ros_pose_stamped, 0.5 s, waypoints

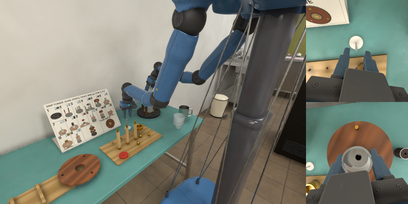R 673 -63 222, 42 10 -90, 22 -97 0, 57. L 573 207 110, 17 -3 -98, -14 -99 0, 32. Base. Camera -312 683 662, 71 -57 -41, -62 -78 1
right_pose: {position: {x: 0.6731, y: -0.0629, z: 0.2221}, orientation: {x: -0.970, y: -0.110, z: -0.217, w: 0.026}}
right_gripper: {position: 0.0573}
left_pose: {position: {x: 0.5726, y: 0.2073, z: 0.1102}, orientation: {x: 0.994, y: -0.071, z: 0.087, w: 0.007}}
left_gripper: {position: 0.0320}
base: {forward: 0.0000, left: 0.0000, turn_left: 0.000}

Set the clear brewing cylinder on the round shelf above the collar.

right_pose: {position: {x: 0.6741, y: -0.0629, z: 0.2106}, orientation: {x: -0.970, y: -0.110, z: -0.217, w: 0.026}}
right_gripper: {position: 0.0476}
left_pose: {position: {x: 0.5724, y: 0.2073, z: 0.1103}, orientation: {x: 0.994, y: -0.071, z: 0.087, w: 0.007}}
